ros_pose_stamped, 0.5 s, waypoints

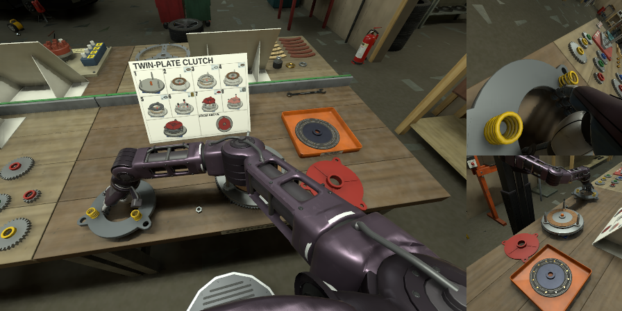R 423 232 889, 7 -12 -99, -1 99 -12, 77, tips 17 18 107, 20 105 93, 3 109 102, -13 102 97, -32 104 71. Base. Head -13 52. Camera 127 -16 1433, 60 -14 -79, -23 -97 0
pose: {position: {x: 0.4232, y: 0.2321, z: 0.8892}, orientation: {x: -0.008, y: 0.998, z: -0.060, w: 0.033}}
gripper: {position: 0.0766}
thumb: {thumb_x: 0.0170, thumb_y: 0.0179, thumb_z: 0.1072}
index: {index_x: 0.0198, index_y: 0.1053, index_z: 0.0935}
middle: {middle_x: 0.0029, middle_y: 0.1088, middle_z: 0.1024}
ring: {ring_x: -0.0127, ring_y: 0.1021, ring_z: 0.0974}
little: {little_x: -0.0323, little_y: 0.1039, little_z: 0.0710}
base: {forward: 0.0000, left: 0.0000, turn_left: 0.000}
head: {pan: -0.231, tilt: 0.907}

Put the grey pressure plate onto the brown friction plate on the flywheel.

pose: {position: {x: 0.4219, y: 0.2313, z: 0.8964}, orientation: {x: -0.008, y: 0.998, z: -0.053, w: 0.035}}
gripper: {position: 0.0806}
thumb: {thumb_x: 0.0213, thumb_y: -0.0292, thumb_z: 0.0923}
index: {index_x: 0.0222, index_y: 0.1195, index_z: 0.0815}
middle: {middle_x: 0.0037, middle_y: 0.1248, middle_z: 0.0899}
ring: {ring_x: -0.0229, ring_y: 0.1167, ring_z: 0.0860}
little: {little_x: -0.0317, little_y: 0.1035, little_z: 0.0710}
base: {forward: 0.0000, left: -0.0001, turn_left: 0.000}
